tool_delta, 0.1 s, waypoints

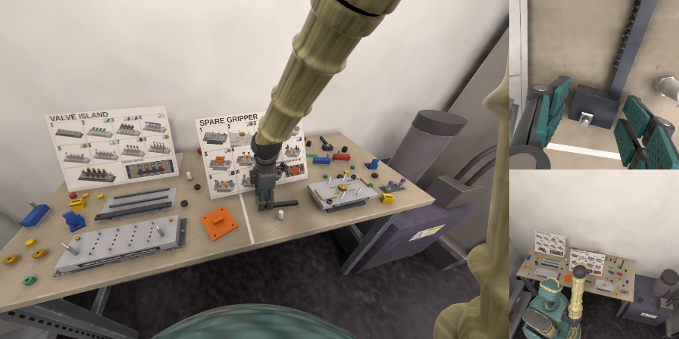R 33 473 417, 0 100 0, 15 0 -99, 62. Base. Camera 502, 0 63 78, 100 0 0

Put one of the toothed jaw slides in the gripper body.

R500500500500500500460 B500500500
